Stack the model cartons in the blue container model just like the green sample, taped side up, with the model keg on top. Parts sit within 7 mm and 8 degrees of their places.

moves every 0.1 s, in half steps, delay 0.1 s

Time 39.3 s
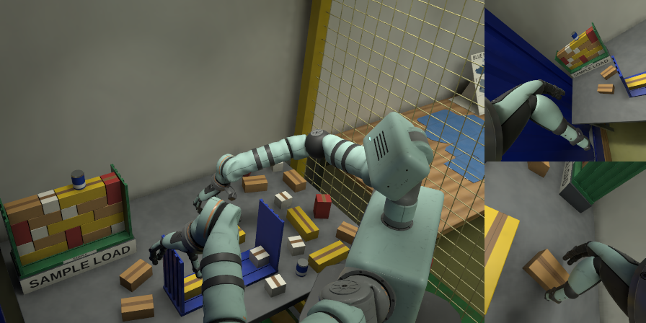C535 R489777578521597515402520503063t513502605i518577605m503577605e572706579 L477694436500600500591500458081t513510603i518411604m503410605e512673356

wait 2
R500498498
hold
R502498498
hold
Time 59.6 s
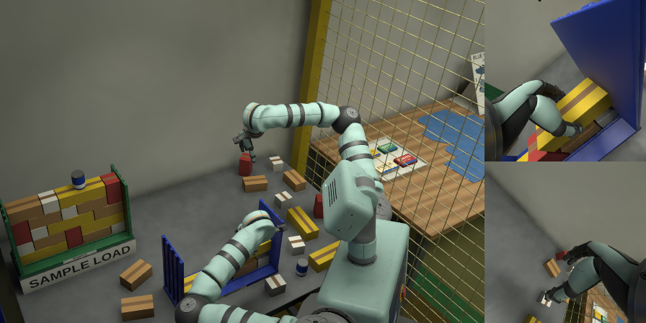C535 R518725588519598498462509592063t512501605i518577606m503578606e591688585 L520769527514599508552500415045t513490604i518433605m504433605e486745443

L502512498t500487498i499508499m500505499
L501502496t500495500i500503500m500502500
L501500496t500501500i500499500m500499500
Lt500501500i500498500
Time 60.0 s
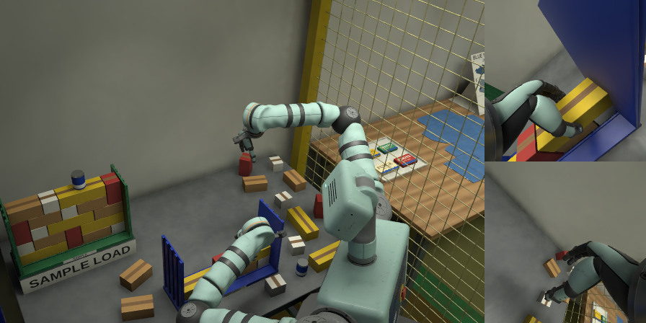C535 R518725588519598497462509592063t512501605i518577606m503578606e591688585 L520774527514599508552500415046t513491604i518433605m503433605e486748442

Lt500501500i500498500m500498500
Lt500502500i500498500m500497500
Lt500505500i500495500m500494500
Lt500506500i500493500m500493500
Lt500504500
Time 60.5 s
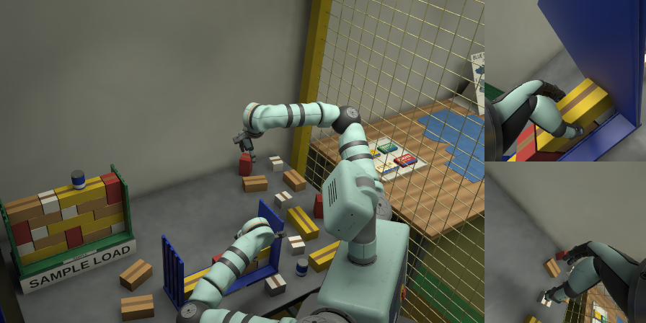C535 R518725588519598498462509592063t512501605i518577606m503578606e591688585 L520774527514599508552500415052t513494604i518429605m503429605e486748442

hold
L501480496
L501450496
L493426491502502502500
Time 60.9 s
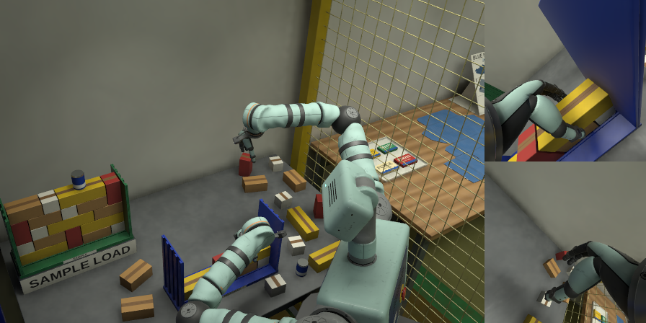C535 R518725588519598498462509592063t512501605i518577606m503578606e591688585 L519771527514599508552500414062t513498604i518424605m503424605e486744443

L477414480501506504500e484454485
L459416467503514505500
L442424454505522507500
R503508507 L432432447506528511500
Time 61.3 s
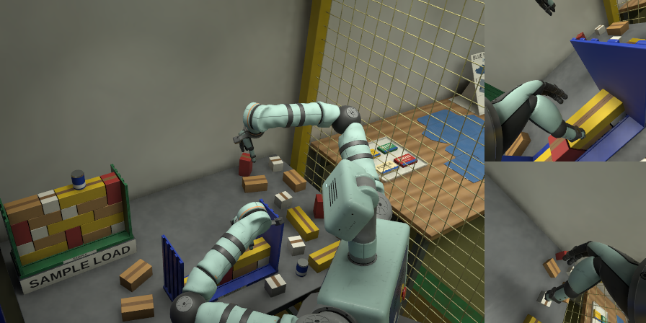C535 R518725588519598497462509592063t512501605i518577606m503578606e591688585 L514755523511599509547503412062t513498604i518424605m503424605e482737439

R508528528t500505500i499496500m500498499 L426440442506530513500
R515550547502502502500t501500500i499500500m500500499 L426444442506532513500e489510431
R519566562504506503500t500506500i500496500m500497500 L424446441506532513500e494514436
R521574570506508503500t500499500i500502500m500500501 L422450441506532511500e495510441
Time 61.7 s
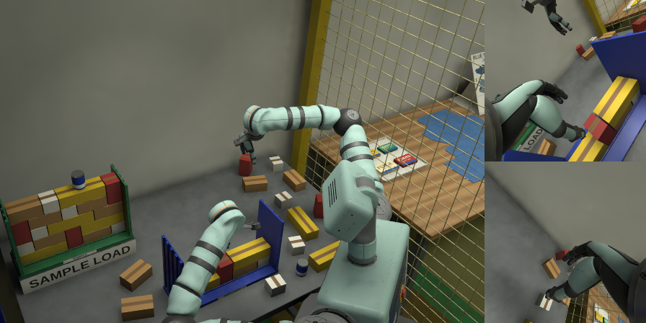C535 R519732594518598498463509593059t513504605i517575606m503576605e594692588 L498742511505599512525511404062t513498604i518424605m503424605e478736422

R521576570506508503500 L423454439506532511500e498508447
R519576570506510503500m500501500 L421458435506532513500e501506454
R520574568506510503500 L422460433508532513500e502504460
R522574568506508503500 L420468431506530511500e501504466
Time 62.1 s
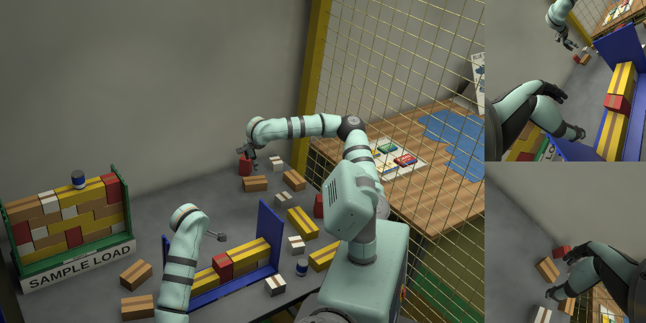C535 R523749610517599500469505595060t513503605i517576606m503576606e598700591 L481732497499598517499517402062t513498604i518424605m503424605e478737410

R520574568508508503500 L420476431506530511500e502500472
R518572564506508503500 L425482435504524511500e501496478
R514566551504506503500 L434486441503516507500e501492484
R511556534 L449492451501510504500e500492490
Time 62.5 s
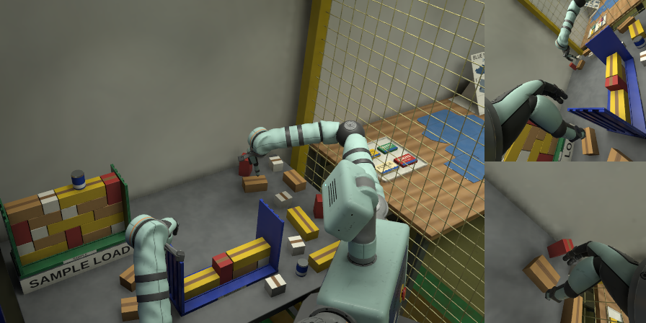C535 R527766626516599502476502597061t512503605i517576606m503577605e599706593 L463726482495597524476522405062t513498604i518424605m503424605e479737402

R507540517504502501500 L463496464
R505526507 L477496476
L491496491
hold
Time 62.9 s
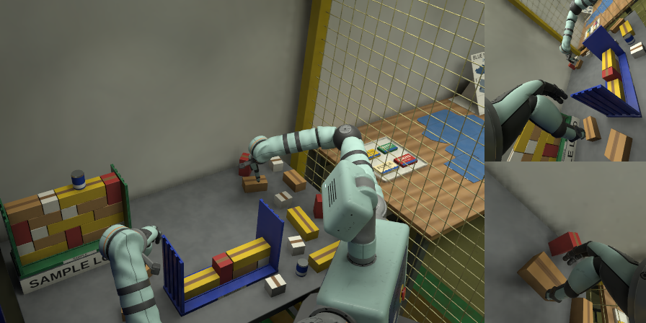C535 R528777631516599504477500597061t512503605i517576606m503577605e598710594 L454725474494597525471522407062t513498604i518424605m503424605e479736399

R500496498
hold
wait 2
R501494496 L502498498
L504498499
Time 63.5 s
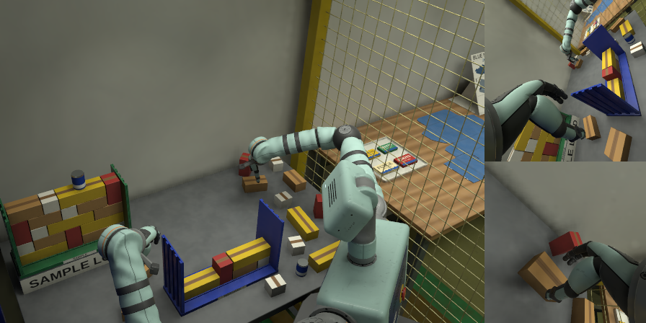C535 R528777631515599504477500597061t512503605i517576606m503577605e598710594 L454725474494597524471522407062t513498604i518424605m503424605e479736400

R500496498
hold
hold
R502512498
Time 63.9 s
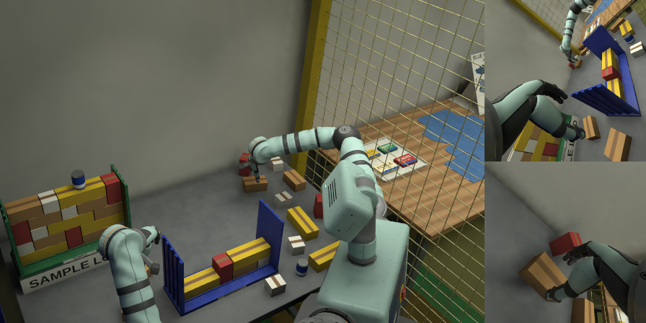C535 R528777631515599504477500597061t512503605i517576606m503577605e597710594 L454725474494597524471522407062t513498604i518424605m503424605e479736400

R503530496i500499500m500497500
R500536498t500506500i500493500m500492500
R500534498t500509500i500489500m500488500
R502524498t500509500i500490500m500488500
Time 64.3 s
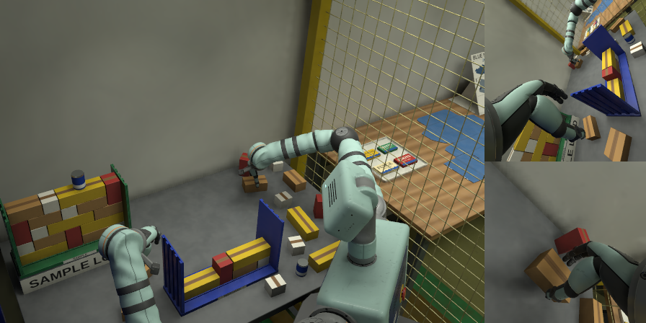C535 R527784631515599504477500597054t513505605i517573606m503572605e596712594 L454725474494597524471522407062t513498604i518424605m503424605e479736400

R502512498t500509500i500489500m500494500
R502504498t500501500i500500499m500499500
Rt501507499i500497499m500498499
Rt501514498i500493498m500496498
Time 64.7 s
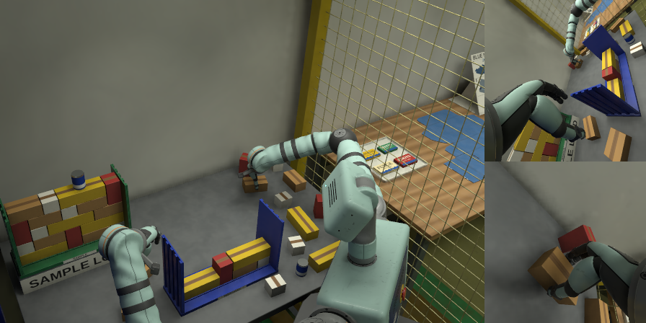C535 R527787631515599504477499597047t512508605i517568605m503568606e595713594 L454725474494597524471522407062t513498604i518424605m503424605e479736400

Rt501516498i500491499m500494498
R502494498t501517498i500489499m500492499
R503468496
R501438492
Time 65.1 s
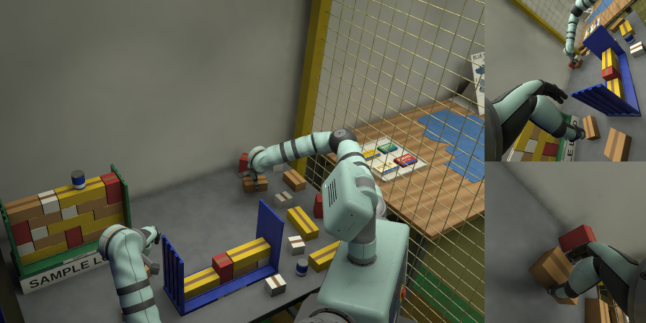C535 R528786631515599504477500597045t512509605i518567605m503567605e595713594 L454725474494597524471522407062t513498604i518424605m503424605e479736400

R497414481500498502500t501517498
R495402467500496500500
R490402450500494500500
R484410437498494500500
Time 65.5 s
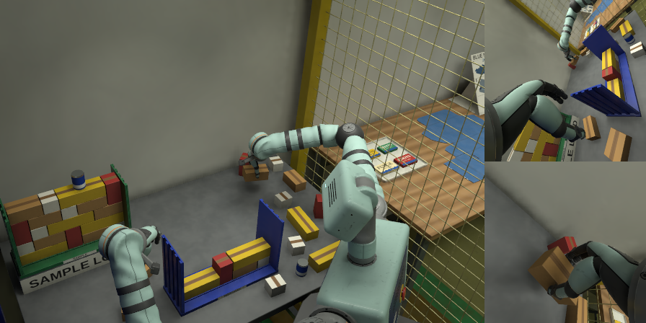C535 R527767626514599504475499597045t513509605i518566605m503567606e599708593 L454725474494597524471522407062t513498604i518424605m503424605e479736399

R481422426498492498500e489466490
R479432416500492498500e481470491 L500498498
R478440409500492500500e475478492
R477448405498490500500e469474489
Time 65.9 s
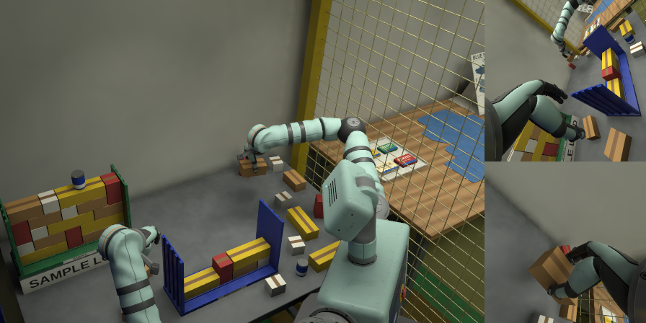C535 R522750607514599505468499595045t513509605i518566605m503567606e598700591 L454725474494597524471522407062t513498604i518424605m503424605e479736400

R473456403498490498500
R471462400500492498500
R472470398500492500500
R470476396498490500500
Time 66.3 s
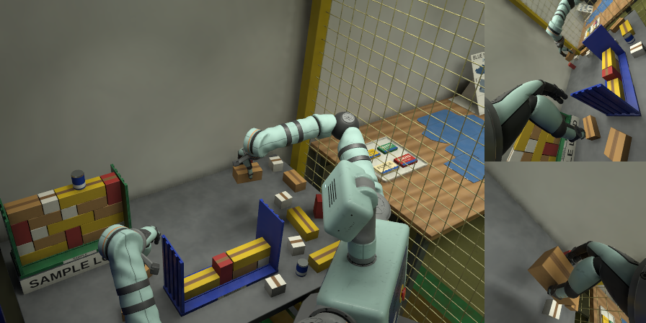C535 R517743588514599507463499593045t513509605i518566605m503567606e592695589 L454725474494597524471522407062t513498604i518424605m503424605e479736400

R468482396498490500500
R468488396500490500500
R466494395500490500500
R466500397498492500500
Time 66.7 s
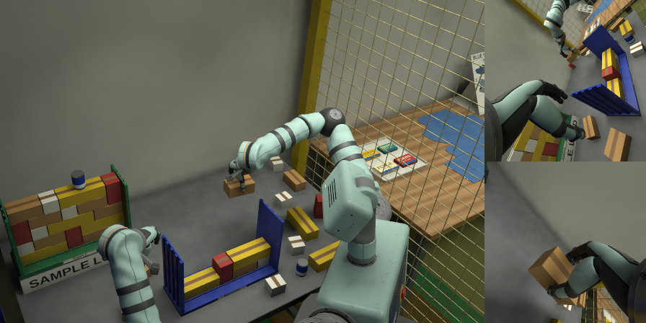C535 R509740565513599508456499590045t513509605i518566605m503567606e579688582 L454725474494597524471522407062t513498604i518424605m503424605e479736400

R465504399498492500500
R465508401500490500500
R465512401498492500500
R463514401498492502500e427506440
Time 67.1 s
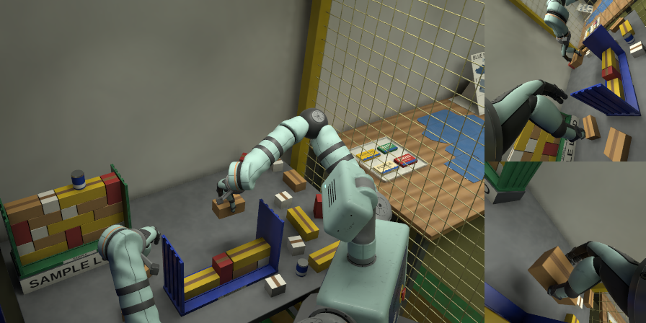C535 R502742543514599509450499587045t513509605i518566605m503567606e563683570 L454725474494597524471522407062t513498604i518424605m503424605e479736400

R463518403
R464522405500496502500
R464526405
R466532410
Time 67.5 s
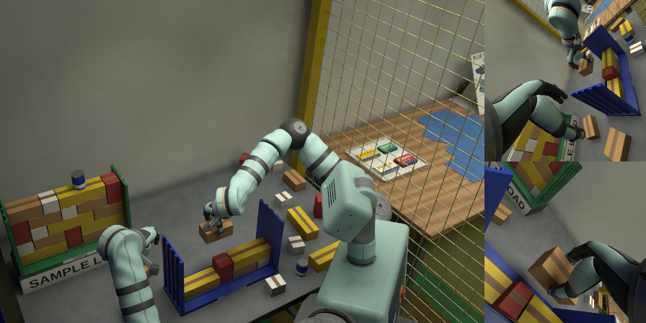C535 R493747521513599509447499585045t513509605i518566605m503567606e548683554 L454725474494597524471522407062t513498604i518424605m503424605e479736400

R469544426e447540439
R472554445
R481564469
R488566486
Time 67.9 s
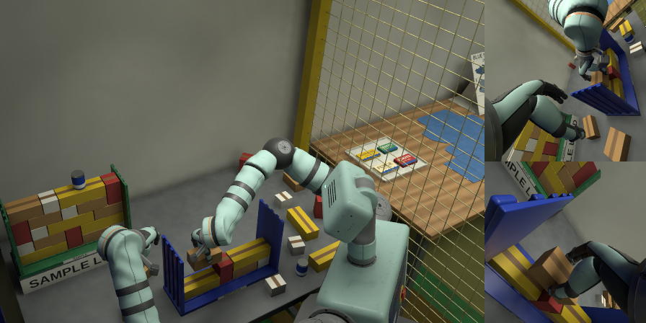C535 R486759505513599509447499585045t513509605i518566605m503567606e537690539 L454725474494597524471522407062t513498604i518424605m503424605e479736400

R495554495
R500538498
R502518500
hold
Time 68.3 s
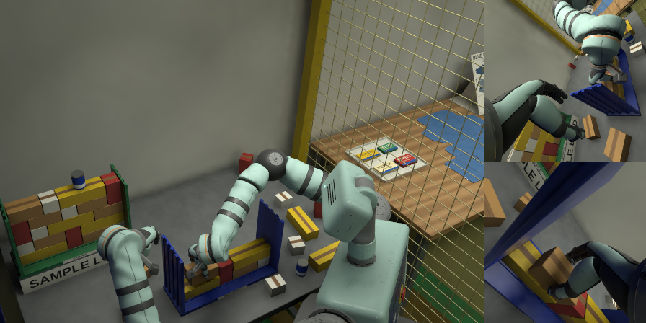C535 R485770504513599509447499585045t513509605i518566605m503567606e533698536 L454725474494597524471522407062t513498604i518424605m503424605e479736400

R504498503498500500500
hold
hold
R505504507500498500500
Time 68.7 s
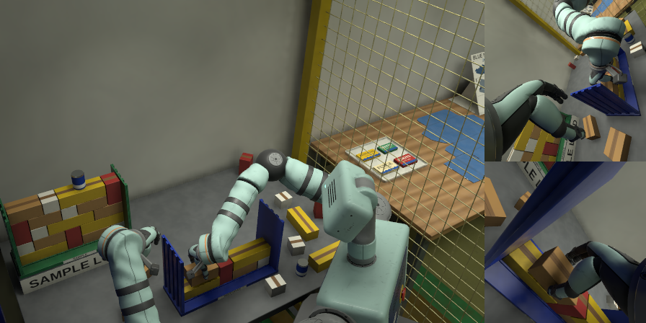C535 R485770504513599508447500585045t513509605i518566605m503567606e533698537 L454725474494597524471522407062t513498604i518424605m503424605e479736400

R508512511500496500500
R509512509
R507508507t501513498i500492499m501494498e497516508
Rt500504500i500497500m500498500e497514506
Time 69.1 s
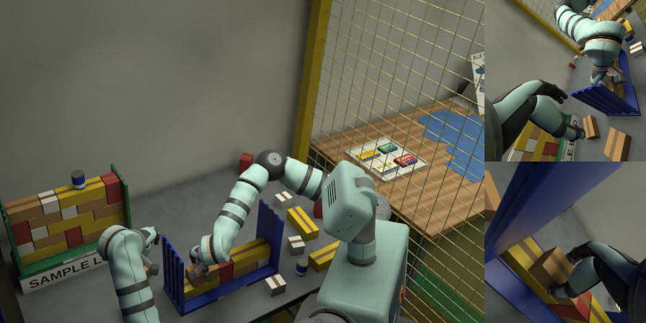C535 R486773506513599508445500584045t513509605i518566605m503567606e533700539 L454725474494597524471522407062t513498604i518424605m503424605e479736400

R504500501t500499500i500501500m500501500
Rt500499500i500502500m500502500
R502498500t500499500i500502500m500502500
Rt500498500i500503500m500503500
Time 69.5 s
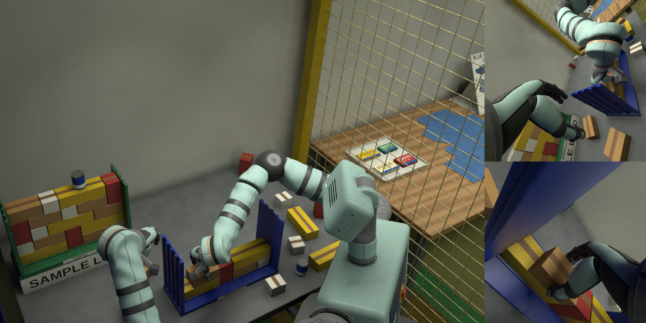C535 R486774506513599508445500584049t513507605i518568605m503568606e533701539 L454725474494597524471522407062t513498604i518424605m503424605e479736400

Rt500495500i500506500m500507500
Rt500494500i500507500m500508500
Rt500496500i500506500
R504498503t500499500
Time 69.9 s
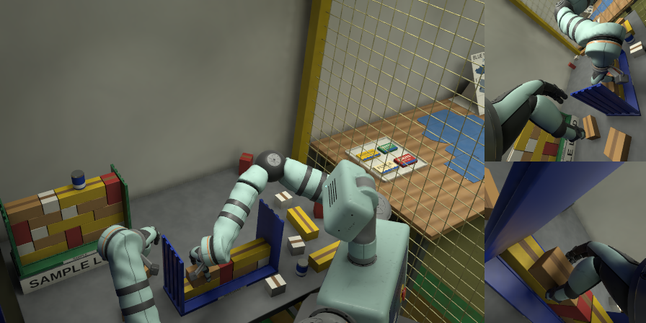C535 R486774506513599508445500584060t513502605i518574605m503575606e533701539 L454725474494597524471522407062t513498604i518424605m503424605e479736400

R505498505
hold
hold
hold
R504470501
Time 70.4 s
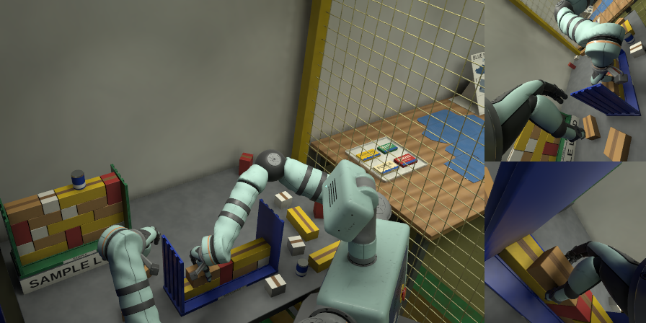C535 R486774506513599508445500584062t513502605i518576605m503577606e533701540 L454725474494597524471522407062t513498604i518424605m503424605e479736400

R506442503
R517428511
R529424523
R538424540e540452539
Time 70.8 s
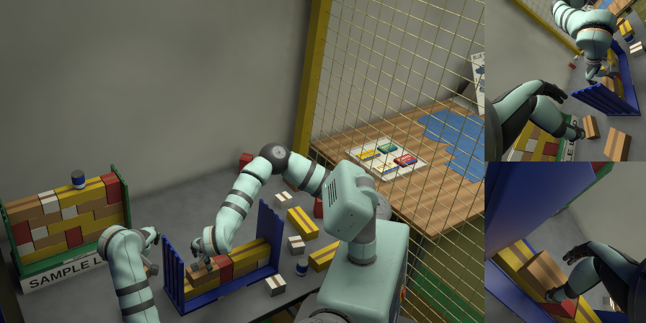C535 R487764507513599508445500584062t513502605i518576605m503577606e536694541 L454725474494597524471522407062t513498604i518424605m503424605e479736400

R540428555e546462552 L508498503
R531434570500504500500e549472558 L529502507
R520440580500508502500e551480559 L557508509500504502500
R512444587497516508500e554484557 L579514515501510504500
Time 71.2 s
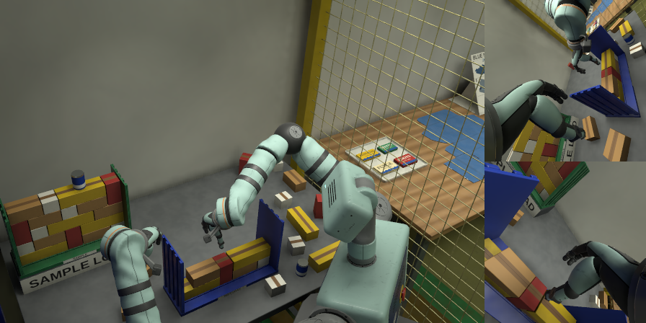C535 R494749519512599508446500584062t513502605i518576605m503577606e547684552 L457726475494597524471522407062t513498604i518424605m503424605e479737399

R510448591492526513500e554490555 L592522521503514505500
R510450591492528515500e553496551 L597526526505520507500
R508454590492528515500 L597532528505526509500
R506454590492528515500 L592536531505528509500
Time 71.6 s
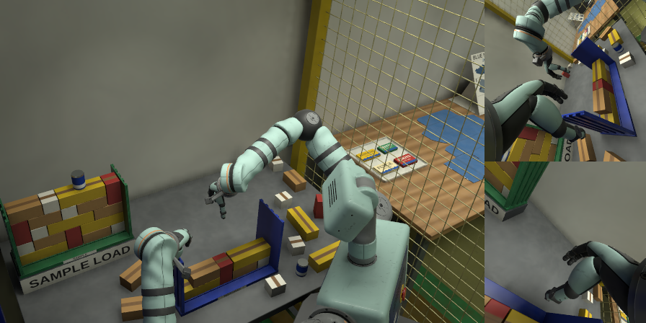C535 R496737538504600501461501592062t513502605i518576605m503577606e559681565 L475731479492596527461522411062t513498604i518424605m503424605e481744398

R507456586492528515500 L588540530507528509500
R506462576494522511500 L588544530507528509500e514556539
R506466562497514508500 L588546530507528509500e517556545
R505474547499508506500 L586548532507528509500e519554546
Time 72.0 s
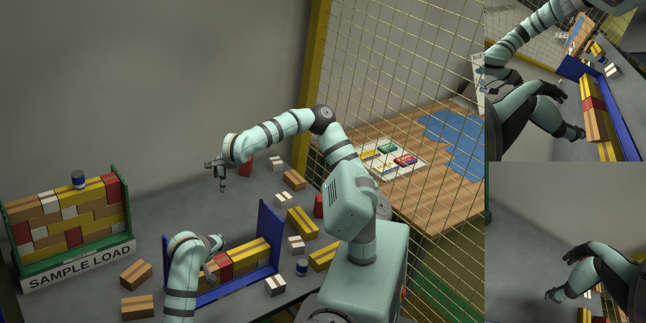C535 R496728557493600494479505598062t513502605i518576605m503577606e570681573 L495740487490594533442522422062t513498604i518424605m503424605e483754404

R503482533500504502500 L584548532507528509500e523552546
R501490516 L584548530507528509500e527550547
L582548529507528509500e533550546
R502496498 L582550529507528509500e537550546
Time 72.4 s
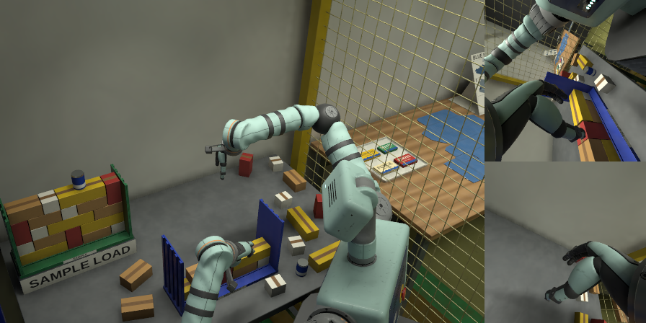C535 R496725565491599493483506598062t513502605i518576605m503577606e573682575 L515753495491591540423519439062t513498604i518424605m503424605e489768417

L580552529506528511500e544552543
L576556528505524509500e548552540
L573556526505520507500e552552531
L559554522503514505500e550548518
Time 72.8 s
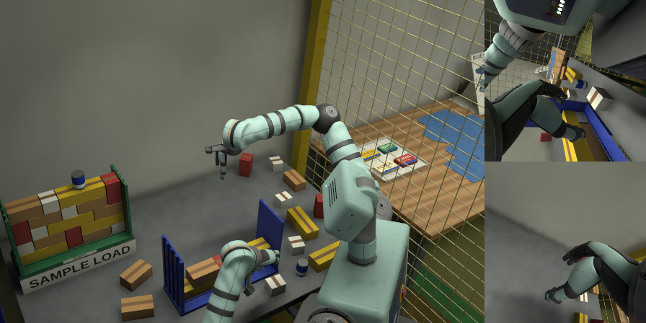C535 R496725565491599493483505598062t513502605i518576605m503577606e573682575 L531764502493589545412516454062t513498604i518424605m503424605e497777424

L544550515501508504500e545540507
L527542506502504502500e537534498
L516530503e528526492
L508514501e515514494
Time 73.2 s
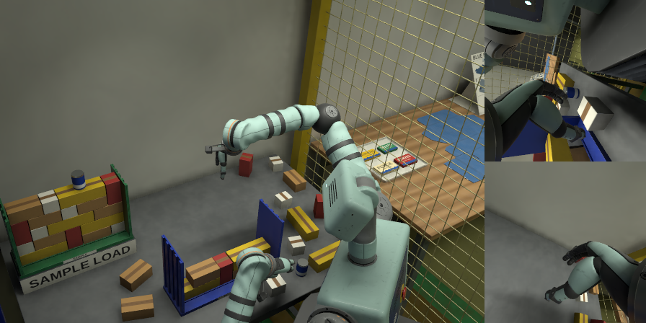C535 R496725565491599493483505598062t513502605i518576605m503577606e573682575 L541775506493588547409514461062t513498604i518424605m503424605e507786427

L502502498
hold
hold
hold
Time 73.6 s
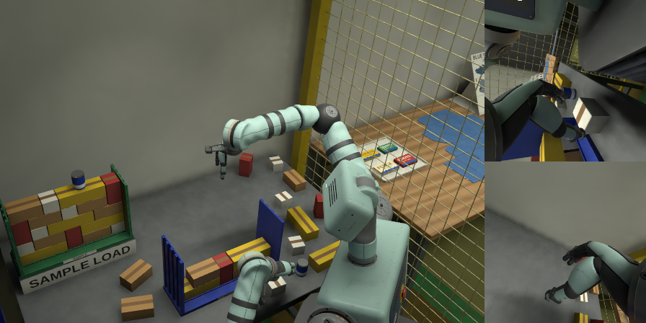C535 R496725565491599493483505598062t513502605i518576605m503577606e573682575 L541778506493588547409514461062t513498604i518424605m503424605e509788426

hold
R501496496
R499496494
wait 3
L500514498
